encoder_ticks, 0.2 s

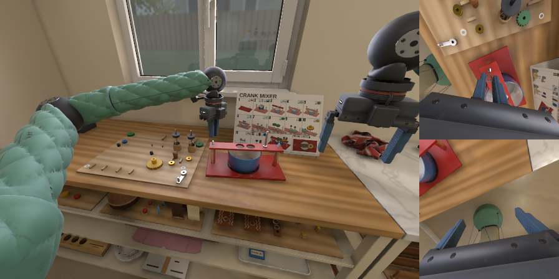R joints 114 49 -85 125 -64 99 -101, 556 -147 261, 0 0 -100, 0 -100 0, 110. L joints 99 53 -84 111 99 -100 -50, 714 245 161, 0 0 -100, 94 -34 0, 14. Torso joints 505. Base. Camera 146 34 462, 82 33 -48, 37 -93 0
3340,2601,1079,3473,1315,3173,903,110,3172,2646,1090,3312,3176,914,1474,14,505,0,0,2048

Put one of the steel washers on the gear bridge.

3340,2601,1079,3473,1315,3173,902,110,3165,2648,1088,3314,3169,920,1472,12,505,0,0,2048
